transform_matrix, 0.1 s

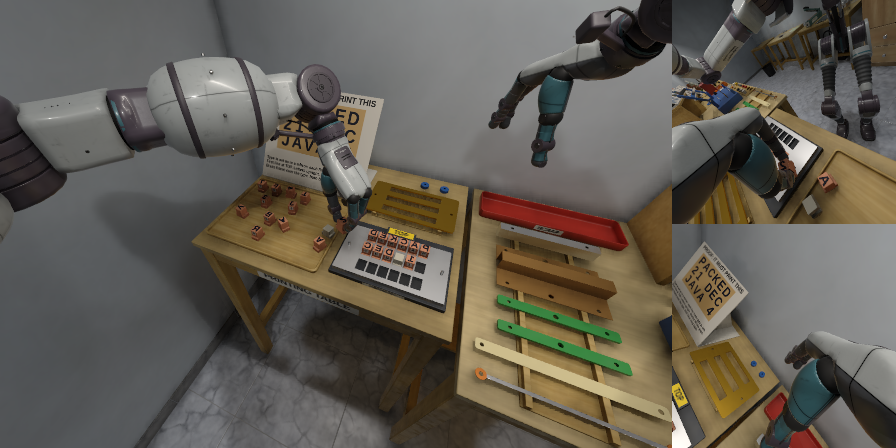R 685 -369 254, 0 0 -100, 100 0 0, 119, tips 21 -14 152, 30 130 154, 6 130 154. L 643 -41 89, -1 1 -100, 77 63 0, 5, tips 22 -40 153, 24 -75 155, 9 -56 78. Base. Head -3 46. Camera 243 -4 490, 70 -3 -72, -5 -100 0
right matrix: -0.001 1.000 -0.003 0.685 1.000 0.001 0.000 -0.369 0.000 -0.003 -1.000 0.254; gripper: 0.119; thumb: 0.021 -0.014 0.152; index: 0.030 0.130 0.154; middle: 0.006 0.130 0.154
left matrix: -0.633 0.774 -0.006 0.643 0.774 0.633 0.014 -0.041 0.014 0.004 -1.000 0.089; gripper: 0.005; thumb: 0.022 -0.040 0.153; index: 0.024 -0.075 0.155; middle: 0.009 -0.056 0.078
base: 0.000 0.000 0.000
head: -0.050 0.800

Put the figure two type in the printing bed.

right thumb: 0.021 -0.013 0.152; middle: 0.006 0.130 0.155
left matrix: -0.758 0.652 0.001 0.636 0.652 0.758 0.004 -0.054 0.002 0.003 -1.000 0.090; gripper: 0.000; thumb: 0.024 -0.053 0.149; index: 0.026 -0.061 0.151
